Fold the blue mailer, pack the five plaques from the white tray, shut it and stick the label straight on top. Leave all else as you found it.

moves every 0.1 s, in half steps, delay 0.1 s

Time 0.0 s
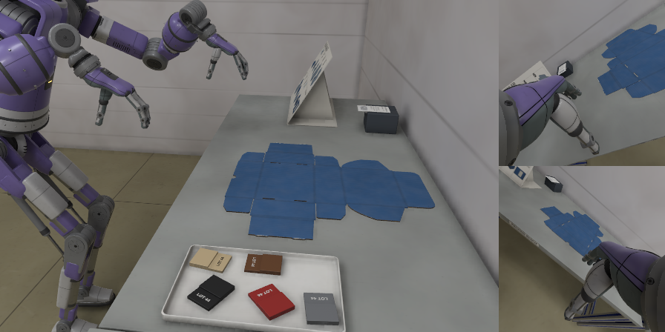C524 R422582498500600500600500499096t515488623i521606624m504606625r487607622e337560462 L483575598500600500400500501096t515512623i521394624m504394625r487393622e416566647

hold
B501498499
B502494497
B504488494
B506482491
B508476489
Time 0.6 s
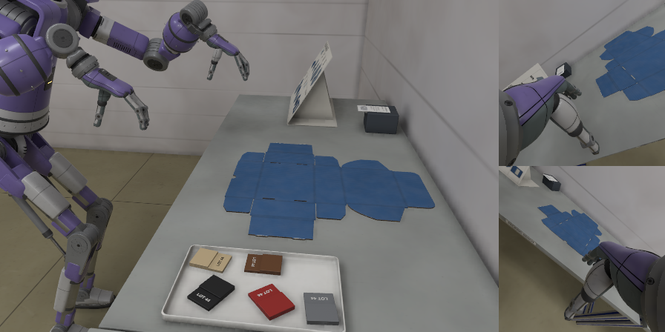C524 R423582492500600500600500498096t515488623i521606624m504606625r487607622e337560457 L485575591500600500400500503096t515512623i521394624m504394625r487393622e419566641

B510471487
B511468485
B512466484
B512465484
B512465484
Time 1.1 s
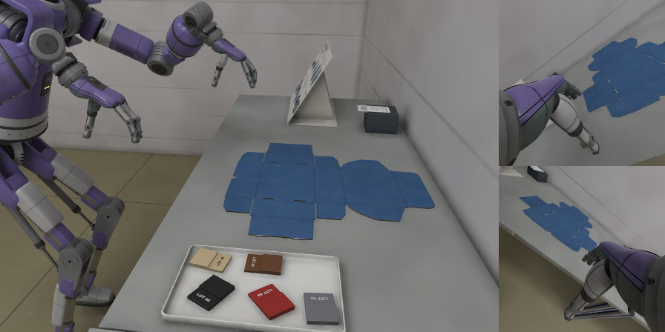C524 R423582469500600500600500492096t515488623i521606624m504606625r487607622e336560439 L491575565500600500400500508096t515512623i521394624m504394625r487393622e428566618

B511466484
B510469485
B509472486
B508477489
B507482491
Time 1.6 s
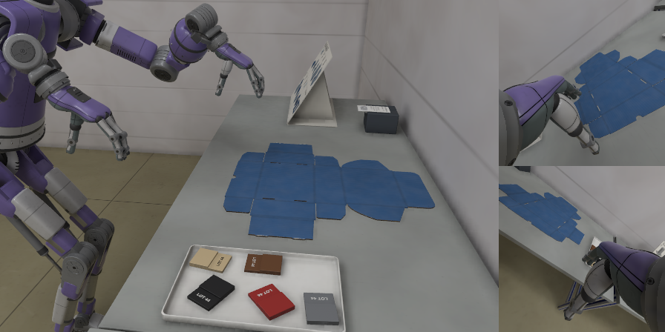C524 R422582448500600500599500487096t515488623i521606624m504606625r487607622e333560423 L495575539500600500401500514096t515512623i521394624m504394625r487393622e435566597

B505487494
B502493497
hold
hold
hold
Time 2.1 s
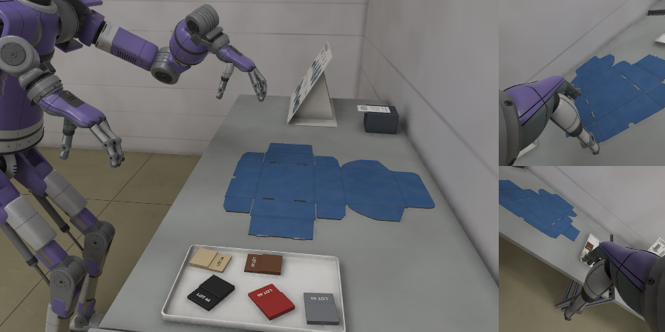C524 R422582444500600500599500486096t515488623i521606624m504606625r487607622e332560419 L495575534500600500401500515096t515512623i521394624m504394625r487393622e436566592

hold
hold
hold
hold
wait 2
R504502499502500501500
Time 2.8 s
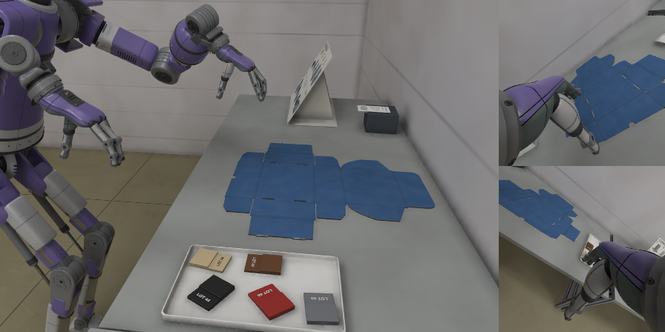C524 R422582444500600500599500486096t515488623i521606624m504606625r487607622e332560419 L496575534500600500401500515096t515512623i521394624m504394625r487393622e436566592

R510502501504500499500e510508501
R516504503505502497500e515516505
R520506504507502498500e520518504
R526506504509500499500e525516501
R532506506509500499500e530520503
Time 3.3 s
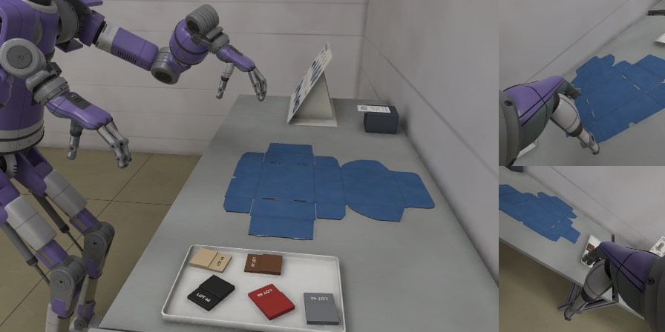C524 R426583444501600505599500485096t515488623i521606624m504606625r487607622e337563420 L495575534500600500401500515096t515512623i521394624m504394625r487393622e436566592

R537504509511500499500e537522503
R540506512511500499500e541522504
R545506516511498497500e546522506
R551502518511498497500e551518505
R554500521509496499500e557514505
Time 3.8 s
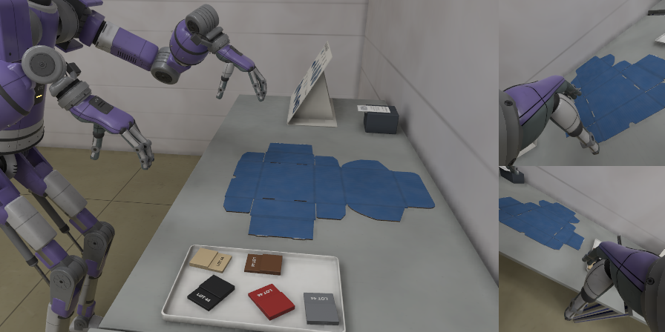C524 R438585449502599516599501486096t515488623i521606624m504606625r487607622e349568421 L495575534500600500401500515096t515512623i521394624m504394625r487393622e436566592

R559498526507494498500e563510505
R560496529507494498500e565506505
R560490529504494499500e567498506
R561486531502492499500e569490507
R561484533501492498500e569484507
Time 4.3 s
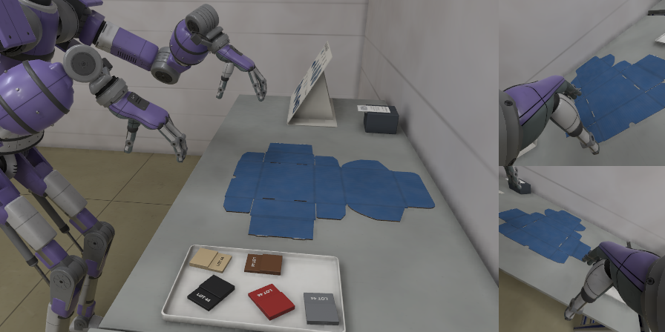C524 R455583457501598520600501492096t515488623i521606624m504606625r487607622e368568422 L496575534500600500401500515096t515512623i521394624m504394625r487393622e436566592

R560482531498492499500e568478504
R556478528496492501500e565472505
R553476525494494500500e561466506
R550474522490494497500e555462506
R545474516490496497500e549462505
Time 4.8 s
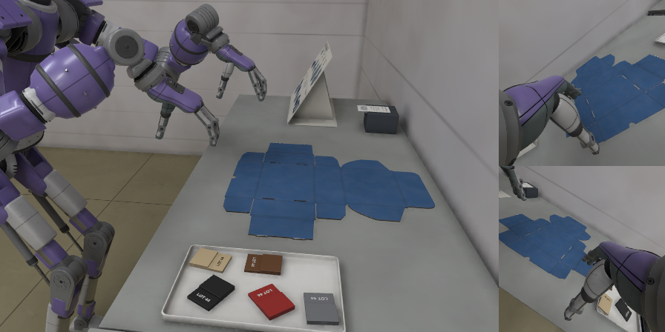C524 R471576464499599514600501500096t515488623i521606624m504606625r487607622e386560424 L496575534500600500401500515096t515512623i521394624m504394625r487393622e436566592

R540472512490496499500e544460505
R535474509490498499500e540460506
R532474506488498498500e532462506
R527476502490500499500e526466504
R521478500490500497500e520470504
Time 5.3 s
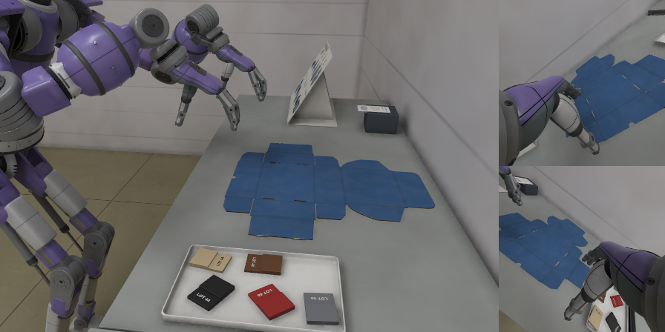C524 R480570465499600505600501501096t515488623i521606624m504606625r487607622e396550426 L496575534500600500401500515096t515512623i521394624m504394625r487393622e436566592

R517484499492500498500e516476503
R513486500494500498500e512480502
R506492500e508488502
hold
hold
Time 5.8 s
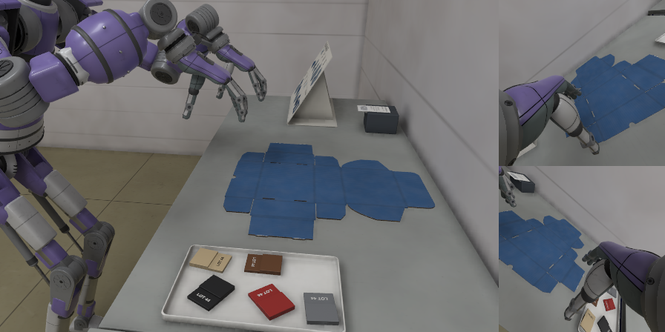C524 R482567465500600500600500501096t515488623i521606624m504606625r487607622e399545426 L496575534500600500401500515096t515512623i521394624m504394625r487393622e436566592

R500500500
hold
hold
L504488543500506500500
L505478585500512500500
L506474604500514500500
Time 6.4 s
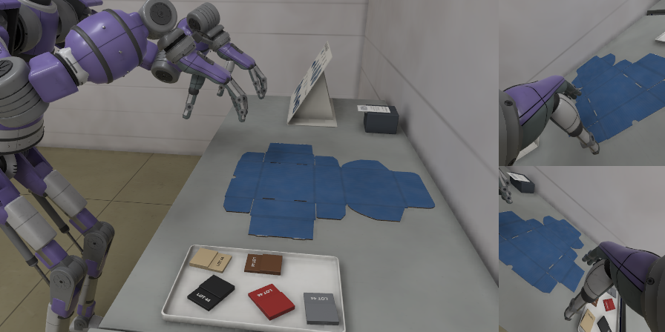C524 R483567465500600500600500501096t515488623i521606624m504606625r487607622e399545426 L496572546500600500402500521096t515512623i521394624m504394625r487393622e435565599

L507474600500514500500
L507476592500512500500
L507478586500510500500
L504486556500508500500
L503494524
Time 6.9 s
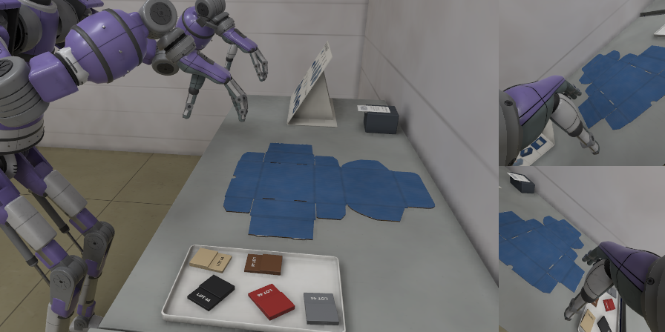C524 R482567465500600500600500501096t515488623i521606624m504606625r487607622e399545426 L498567566501600500405501530096t515512623i521394624m504394625r487393622e431563615

L502498507
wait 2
R500500500
R500502500 L498502499
R500510500e503516503 L500510500499500502500e502508501
R500522500499500502500e506536506 L500524500e502522499
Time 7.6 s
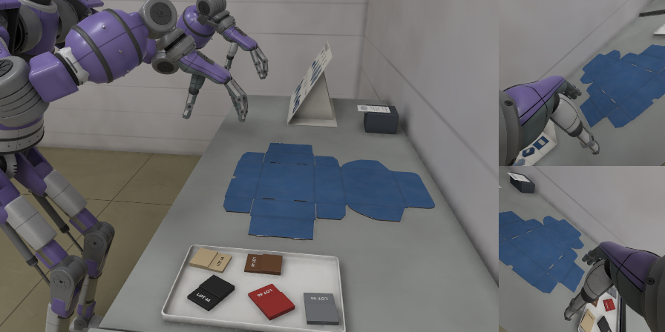C524 R483568465500600500600500501096t515488623i521606624m504606625r487607622e399547426 L498568567500600500405500530096t515512623i521394624m504394625r487393622e430563616

R500536500e510552507 L500536500e505538497
R501544498e508562507 L500542500e506548495
R500552500e506568506 L500552500502500501500e503554497
R500548500e505560506 L500548500e503550497
R500544500e505554504 L500544500500500500500e502546499
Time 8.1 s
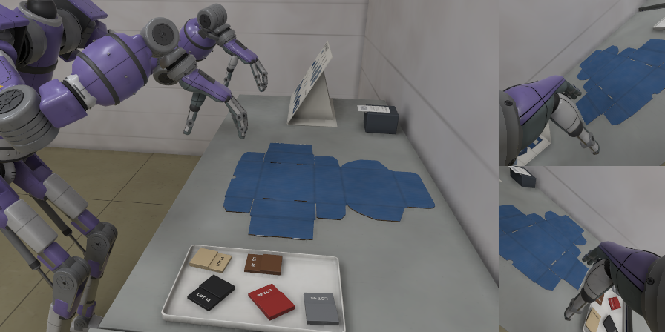C524 R482580465499600500600501501096t515488623i521606624m504606625r487607622e401563428 L498580567499600500405499530096t515512623i521394624m504394625r487393622e431576615

R500540500e505550504 L500540500e502544499
R500536500e505546504 L500536500e504542499
R500538500e505548504 L500536500e504542499
R502540501e505548504 L500538500e504542499
R500542500e505548504 L500542500e502544499
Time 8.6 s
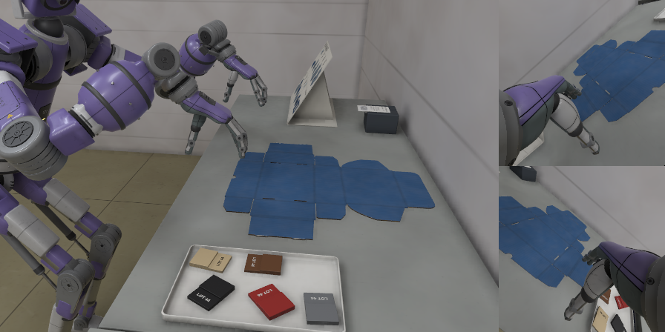C524 R483590465499600500600501501096t515488623i521606624m504606625r487607622e402577429 L498590567499600500405499530096t515512623i521394624m504394625r487393622e432588615

R500538500e505546504 L500538500e502542499
R500538500e505546504 L500538500e504542499
R500536500e506548502 L502538501e504542499
R500538500e505550504 L502540501e504544499
R500540500e505550504 L500538500e504544499
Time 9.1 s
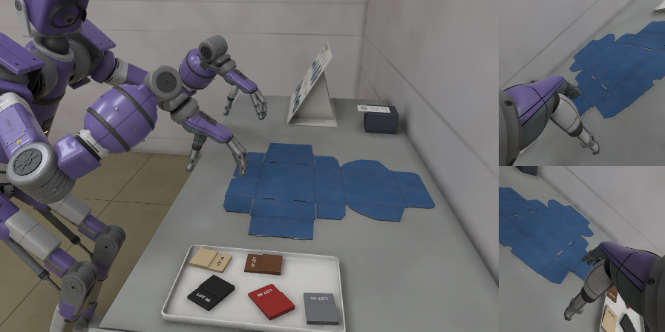C524 R483601465499600500600501501096t515488623i521606624m504606625r487607622e403590430 L498601567499600500405499530096t515512623i521394624m504394625r487393622e433600614

R500534500e507548504 L500534500e504542499
R500528500e511546505 L498528499e509540499
R500514500e509532505 L500514500e507526498
Re505514504 L500502500501500498500
R500498500
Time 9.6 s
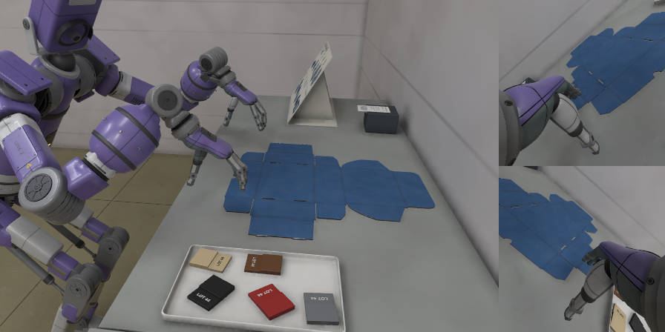C524 R483607465500600500600500501096t515488623i521606624m504606625r487607622e405599431 L498607567500600500405500530096t515512623i521394624m504394625r487393622e434608614

hold
hold
hold
R500502500501500498500 Lt503498501i500498499
Lt530479502i501490496m500493499r500498499
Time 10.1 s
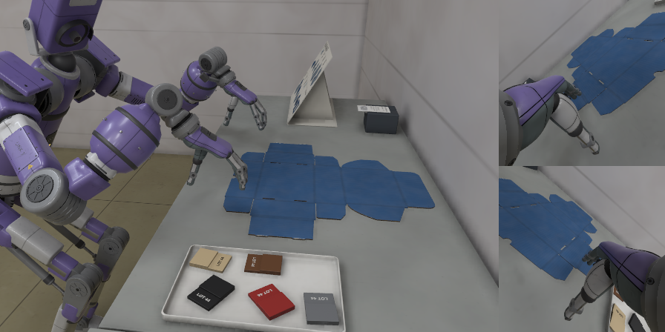C524 R483607465500600500600500501096t515488623i521606624m504606625r487607622e405600431 L498607567500600500405500530096t516512623i521394624m504394625r487393622e434608614

Lt555449491i503474485m500482496r499488496
Lt555422471i505467477m500468489r497480491
Lt521411454i505472477m500463480r496468480
Lt491432460i503482483m500476485r496476482
Lt480462477i501492491m501489491
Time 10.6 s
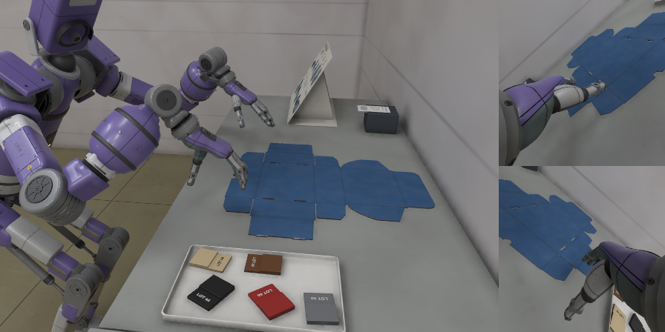C524 R483607465500600500600500501096t515488623i521606624m504606625r487607622e405600431 L498607567500600500405500530041t573412584i526360602m504353608r484361604e434608614

Lt485485491m501494494r499494493
Lt491494497i500499499
Rt504502501i500502499 Li500499499
Rt531521502i501510496m500507499r500502499
Rt555551491i503526485m500518496r499512496 Lt499499500i500499498
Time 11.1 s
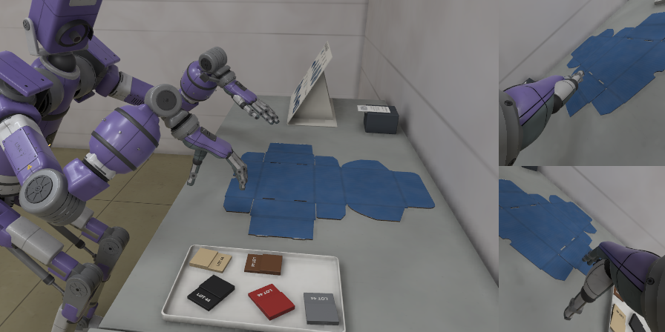C524 R483607465500600500600500501096t524492625i521607624m504608625r487607621e405600431 L498607567500600500405500530029t556397575i526358599m505347602r483356597e434608614

Rt555578471i505533477m500531489r497520491
Rt521589454i505528477m500537480r496532480
Rt490568460i503518483m501524485r496524482 Li500499499
Rt479538478i501508491m501512490 Li500499499
Rt485514493m500506494r499506493
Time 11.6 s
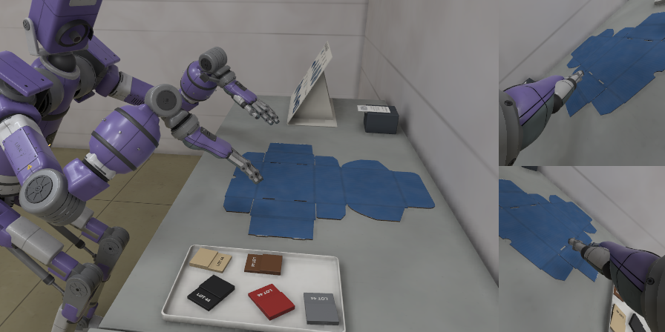C524 R483607465500600500600500501033t565597578i526642599m505649606r483641601e405600431 L498607567500600500405500530029t556396575i526359600m505347602r483356597e434608614

Rt491505498i500501499 Li500499498
R519508493502500501500t494503499i500501499 L520508502498500501500i501498497
R558526474506500502500m500501499 L564526509493500504500
R591542461510500501500t499501499i500501498r500501500 L596542515488500505500
R601548456513500500500 L608548516487500502500i500499499
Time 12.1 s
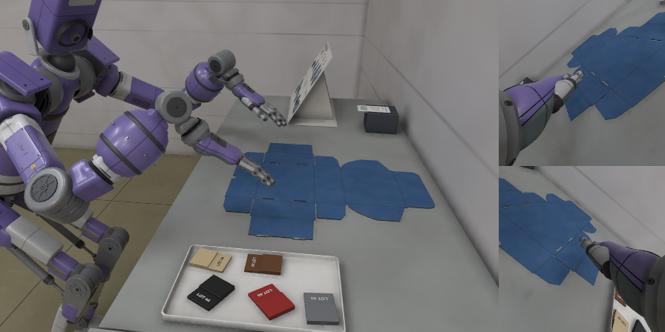C524 R494612461499600505600501501030t556603575i526642599m504653602r482645597e409600434 L509612569497600495405499530030t556396575i527357597m505347602r483355597e436607611

R599544457511500497500 L605544518489498501500
R592540459509500497500i500501499 L598542515489498501500
R575534467509500499500i500501499 L582534513491500501500
R544522480 L548520506494500498500
R517506493i500501498 L518508503
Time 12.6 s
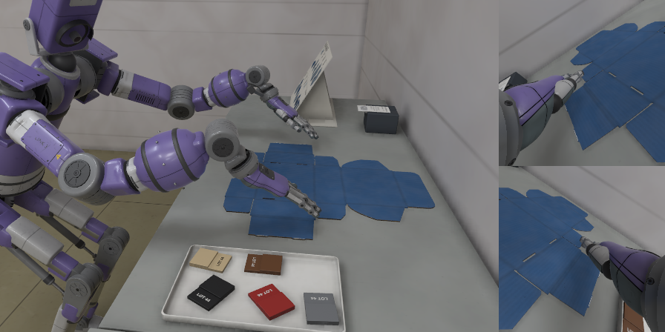C524 R515622452498599514600502502029t556604575i526641600m504653602r482645597e420595443 L532622572495599487405499530030t556396575i527356597m505347602r483355597e444599603

R505500497i501502497
hold
hold
Ri500501499
R502510499 L502508499
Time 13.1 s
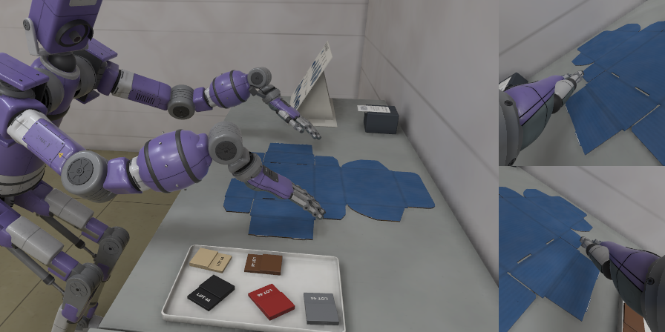C524 R515622452499599513600501502030t556604575i527643597m504653602r482645597e420595444 L533622572496599486404500530030t556396575i527356597m505347602r483355597e444599602

R507532498501500498500 L507530498
R509546499 L509544497
R507542498 L507542498
R502532499 L502532499
R500528500 L500528500
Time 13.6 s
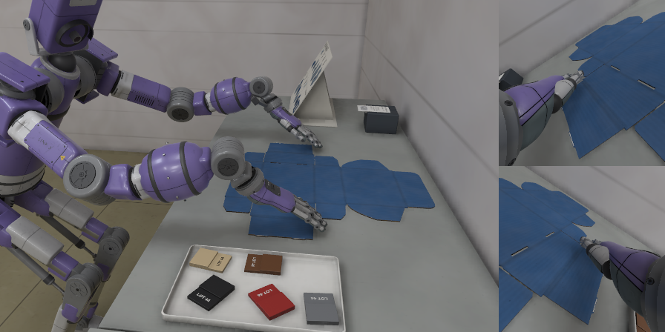C524 R517632451500599514600500502030t556604575i527644597m504654602r482645597e420598446 L534632572496599486404500530030t556396575i527356597m505347602r483355597e443602601

R494520500 L494522500
R480512504r500500499 L478512504m499501501r500501501
R465508504501500502500m500498503 L463508505501498502500r500501502
R455506505m500497504r500498502 L451506508m499503504r500501502
R445504508501498502500r500499502 L436504510m499504504
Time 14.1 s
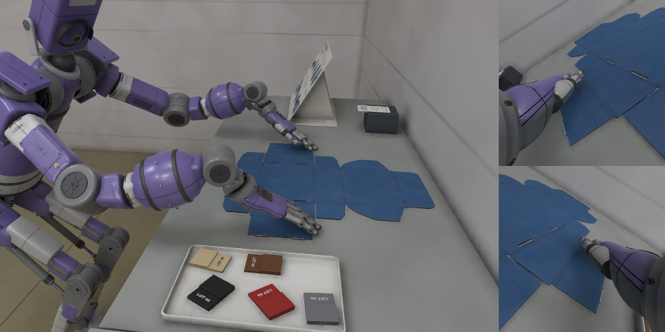C524 R511634452502599514600498502032t556604575i527644597m504656599r482647595e414604441 L527633572498599487404502529031t556396575i527356597m504344599r482353595e438609606

R432504510m500495505 L425504513m500504505r500502503
R423504512m500495505r500497503e438520458 L416504514m500505505
R421506513r500498503 L414506513m500504505
R421506513501498504500m500496505r500498503 L414506513500498506500m500505506r500503503
R421506511r500497503 L412506513r500504504
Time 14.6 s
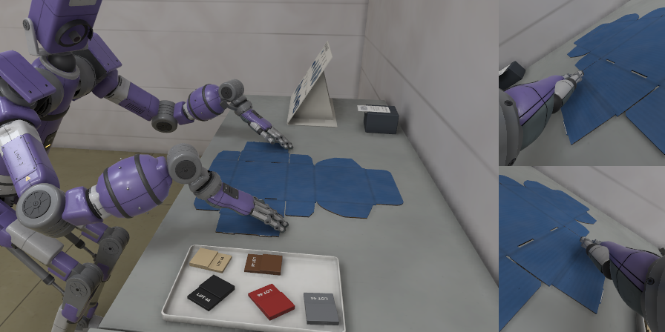C524 R489633455503599514600497503031t556604575i527644597m505655600r482646596e397609431 L504633576498599487404502528031t556396575i527356597m504345600r483354597e423618618

R421506511r500496504 L414506513r499503503
R423506512m499495506r500496504 L419506513
R434506511502498507500r500498502 L428506511500500506500m499505506
R456506507 L451506508r500502502
R472506504 L472506504
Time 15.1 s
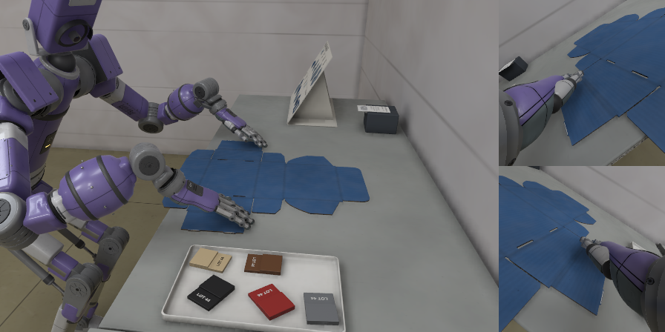C524 R474633458502599514600497504031t556604575i527644597m504654601r482645597e382610424 L487633579498599486404502527030t556396575i527356597m504345601r482355597e409622627

Lm500506506
Rm500495505 Lm500506506
hold
Lr501502502
Rm500494506
Lm500506507 B499500500
Lr501502503 B497500500
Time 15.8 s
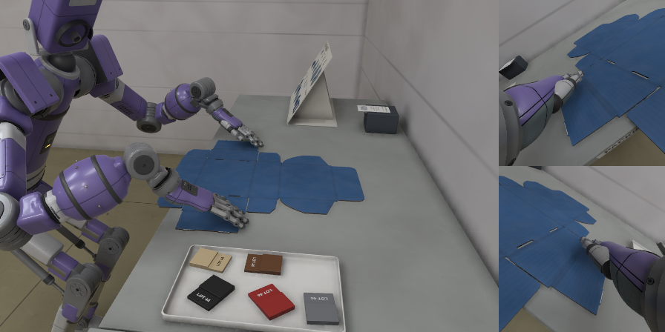C524 R473633458502599514600498504030t556604575i527644597m504654601r482645597e381610424 L486633579498599486404502527030t556396575i527356597m504345601r482355597e408622628

Rm500494507 Lm500507507 B495500500
B494500500
Lm500507507 B493500500
Rr500498503 Lr500502502 B492500500
L496508501m499507508 B492500500
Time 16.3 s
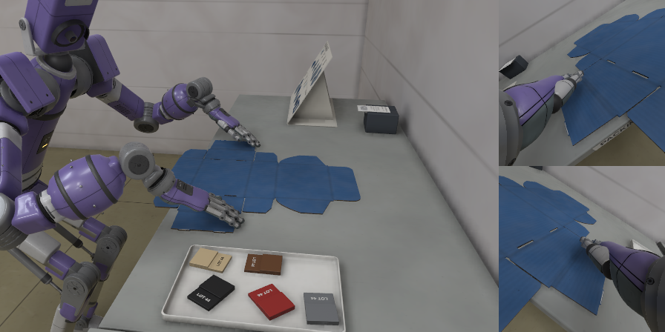C524 R469633458502599514600498504031t556604575i527644597m505654601r482645597e378610424 L482633579498599486404502527030t556396575i527356597m505346601r483355598e405622628

R495508503m500493507 Lr499502502 B491500500
Rr500498502 B490500500
Rr500499501 B490500500
Rm499493507r500499501 B490500500
Rr500498502 B490500500
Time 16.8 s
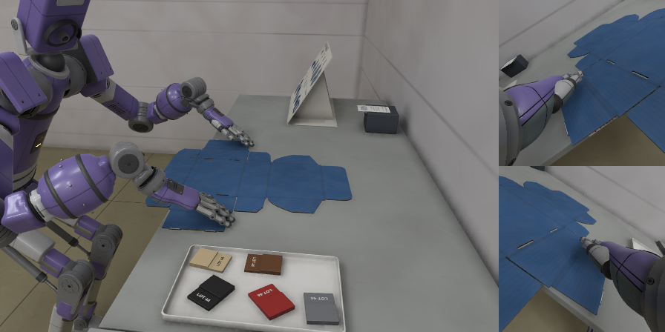C524 R464633459502599514600497504030t556604575i527644597m505654601r482645597e372610425 L477633580498599486404502528030t556396575i527356597m504346601r482355597e400622629

B490500500
Rm499493508r500497503 B491500500
Lm499508508 B492500501
L498508499 B493500501
B494500500
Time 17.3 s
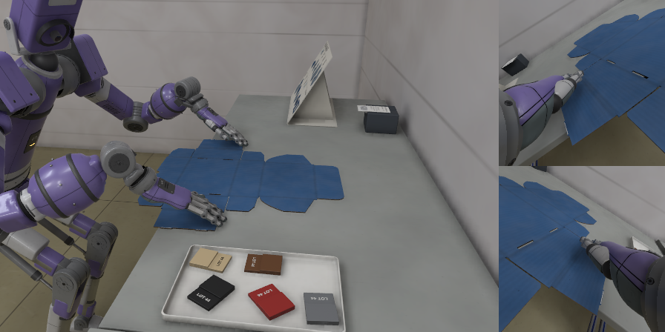C524 R459633460502599514600497504030t556604575i527644597m504654602r482645598e368610426 L472633581498599486404502527030t556396575i527356597m504346602r482355598e395622630

B496500499
B497500500
R498508499 Lm500508508
Lr501502502 B498500500
Rm500492508 B497500500
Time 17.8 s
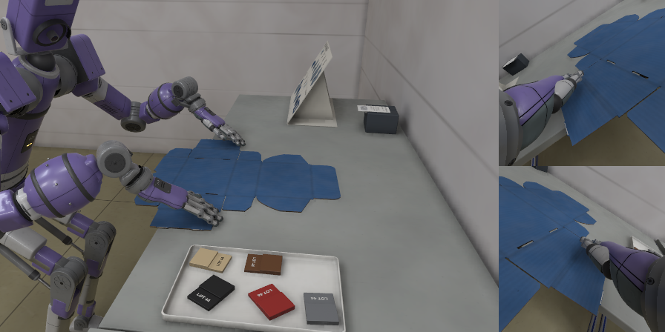C524 R458633460502599514600497504030t556604575i527644597m504654602r482644598e366610426 L471633581498599486404502527030t556396575i527356597m504346602r482355598e393622630

B496500500
hold
hold
Rm500493507r500499501
hold
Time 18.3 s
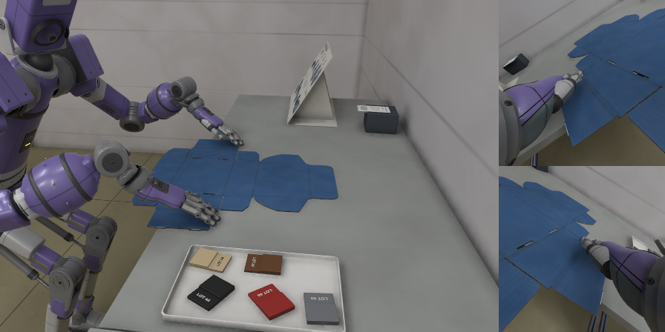C524 R457633460502599514600497504030t556604575i527644597m504653603r482644598e365610426 L470633581498599486404502527030t556396575i527356597m504347602r483356598e392622630

Lr499501501
hold
Rm500494507
Lm500507508
Rm500494506r500500501
Rm500495505 Lr500500501
R501488504501498498500m500494506 L511486499500502500500m500507507
R500460513499494496500r500500499 L530454499499506498500m500506507
R495456530497482491500m500498502r500502497 L555448498498518493500m500503502r500499498
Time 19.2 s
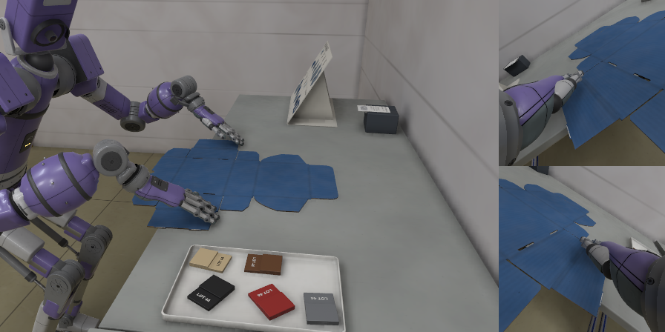C524 R457629462505599514600495506028t556604575i527644597m504648608r482644599e365609426 L473628581500599486405504529027t556396575i527356597m504353609r482356599e395620630

R482490559492466479500m500504496r500502498 L580484499496538484500m500496495r500498497
R473524582491454468500m500505494r500500499 L598516501495550475500m500496495r500499498
R470534589490450465500m500504495r500499501 L604530503494554473500m500494494
R472534584491452468500 L602532502494552473500r500501501
R480528565493462475500m500501499 L589528502495544475500
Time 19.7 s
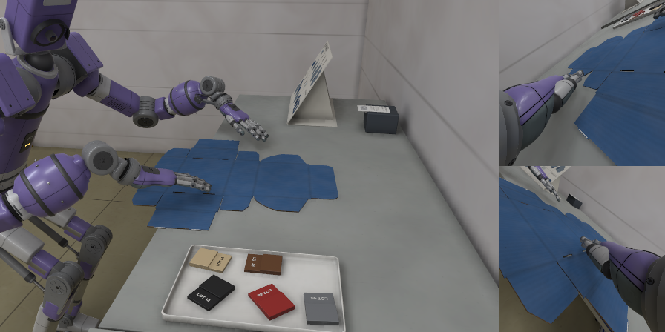C524 R451633482526596511585472545030t556604575i527644597m504653602r482645597e358613427 L498630581511597479429523566030t556396575i527356597m504347602r482355597e409614623

R484524552496470480500 L579524503496540478500
R488524540496476484500 L558518501497530482500
R492530527497484489500 L528510498
R494532513500492494500
R496532505 L500500500501500498500
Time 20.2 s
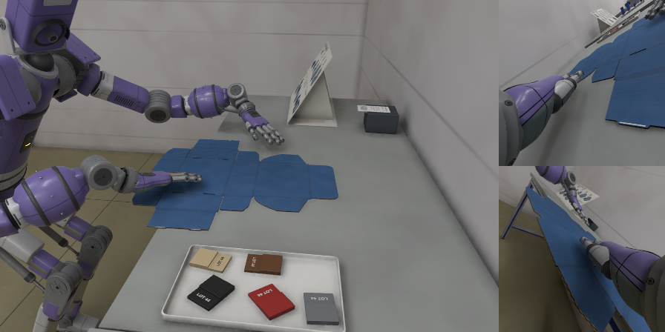C524 R449640491537592514570463561030t556604575i527644597m504653602r482645597e354616428 L511634581517595473448532579030t556396575i527356597m504346602r482355597e420607614

R502528501500500494500
R509520499496500478500t499501500
R511518497494500467500
R514518496494502465500t501499502
R514516496494502471500 L507504492
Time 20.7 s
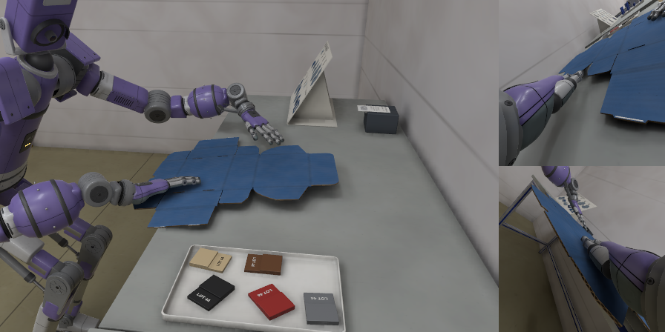C524 R451643491556582514560449562029t554605573i527645595m504654601r482645597e347620431 L511634581518595473448532579030t556396575i527356597m504346602r482355597e420607614

R507512496494500486500i500498502 L518506474
R503510497495500496500t500499502m500499501 L527506458
Rt502498502i500497503m500499502 L528506456
Rt502498503 L525502460498500499500
L520496462497504497500
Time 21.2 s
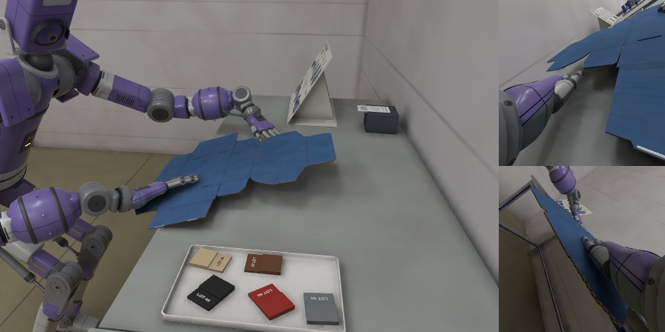C524 R452644491562577513555445562030t554605573i526645595m504654601r482645597e346621432 L517635572518594472448533579030t556396575i527356597m504346602r482355597e426603606

Rt503497503i501497504 L511488466493508496500
L499478468488514492500
R499506498499502510500i501496504 L489472474484516491500
R492502498501500525500t503497502i501496505 L485468481485516493500
R490500499501500538500 L483466486489516495500
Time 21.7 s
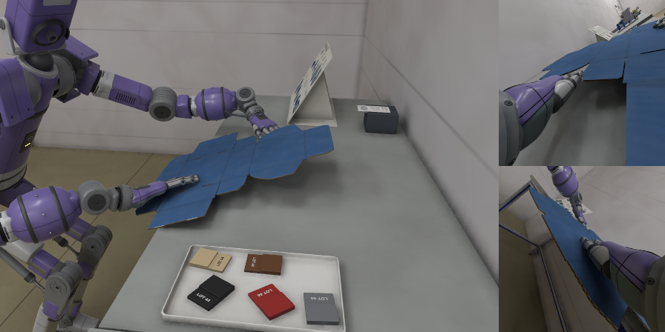C524 R451643491557581514559448562032t556603576i527645595m504655600r482645597e347620431 L516629564520590460460545580030t556396575i526357597m504346602r482355597e427601603

R487498500500500542500t501500500i500495505m500497503 L486472491497512497500
R487500500499502544500t499502498r500498502 L487478496500510500500
R490504499498502541500i500496504m500495505 L487480496501508502500
R490506497495502538500i500496505 L489480496502508501500
R490508497492502539500i500495506m500495506 L490480499500508500500i502499498
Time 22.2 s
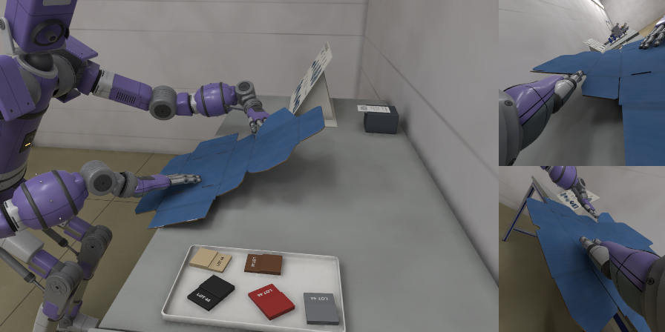C524 R447640492531594516572465560032t556604574i527644596m505658596r483649592e355615428 L512623562516589458468545583029t556396575i525358598m504346602r482355597e428600603

R492512500493502536500i500495505m500492510r500496505 L479474500500514500500
R496518499m500491511r499495507 L462464501502522501500
Rm500490512r499494507 L444462504504530501500i503497496
Ri499495506m500490512r500494508 L431468506504536501500i504497497
Ri499494506m500489512r500492509 L424482510506534500500
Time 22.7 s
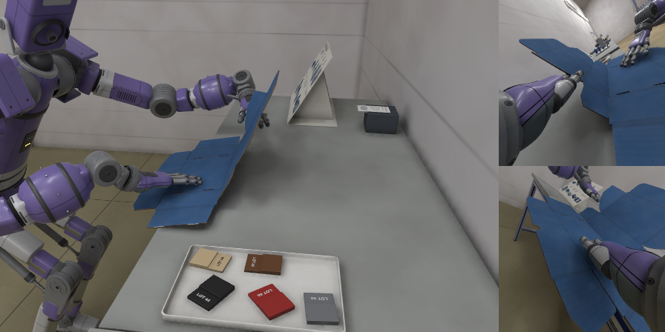C524 R446640492522596516575473560031t556604574i527644596m505656598r482647595e358615428 L498613563505590458490543590030t556396575i526357597m504346602r482355597e427599607

Rm500491511r500493509 L418496515510520501500i504498497
Ri499495506m499490511r500493508 L416510516514506502500i503498497
L420522515516502503500i503499498
Rr500493507 L433534513514502502500i503499499
L451544510512502502500i503500499
